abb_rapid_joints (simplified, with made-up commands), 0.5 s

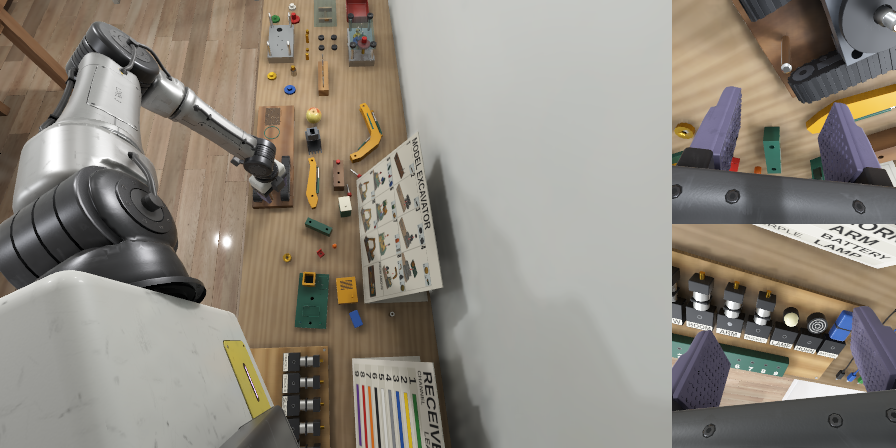R joints -57 2 0 142 0 -86 1, 60 -239 210, -2 -1 -100, 2 -100 1, 94. L joints 14 77 -75 96 57 -35 -31, 232 519 115, 0 1 -100, 91 41 0, 61. Torso joints 614. Base. Head 61 69. Camera 187 49 937, 18 31 -93, 87 -49 0
T_ROB_R: MoveAbsJ [-57.5,2.0,-0.3,142.2,0.2,-85.6,0.9], v10, fine, tool0;
T_ROB_R: g_MoveTo 94.0;
T_ROB_L: MoveAbsJ [13.9,77.2,-74.7,96.4,56.7,-34.9,-31.4], v10, fine, tool0;
T_ROB_L: g_MoveTo 60.7;
Set_torso [614.3];
Set_base [0.0,0.0,0.0];
Set_head [60.6,68.8];

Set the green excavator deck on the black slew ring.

T_ROB_L: MoveAbsJ [6.0,66.7,-69.7,107.6,33.8,-48.5,12.5], v300, fine, tool0;
Set_base [0.1,0.0,0.0];
Set_head [60.5,68.8];
